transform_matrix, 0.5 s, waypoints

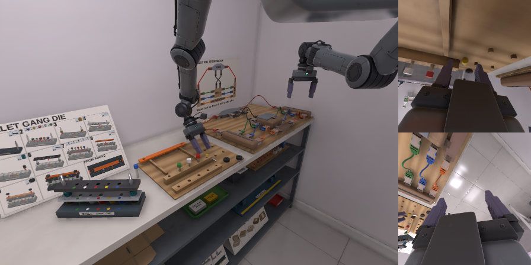R 590 -188 259, 0 0 -100, 0 -100 0, 94. L 402 288 49, -38 -47 -80, 78 -62 0, 54. Base. Camera -407 239 490, 91 8 -40, 8 -100 -2
right matrix: 1.000 0.000 0.000 0.590 0.000 -1.000 0.000 -0.188 0.000 0.000 -1.000 0.259; gripper: 0.094
left matrix: 0.495 0.783 -0.376 0.402 0.626 -0.622 -0.470 0.288 -0.603 -0.002 -0.798 0.049; gripper: 0.054
base: 0.000 0.000 0.000

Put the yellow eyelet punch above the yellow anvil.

right matrix: 1.000 0.001 0.000 0.590 0.001 -1.000 0.000 -0.188 0.000 0.000 -1.000 0.258
left matrix: 0.502 0.776 -0.381 0.392 0.620 -0.630 -0.467 0.275 -0.603 -0.001 -0.798 0.026; gripper: 0.028
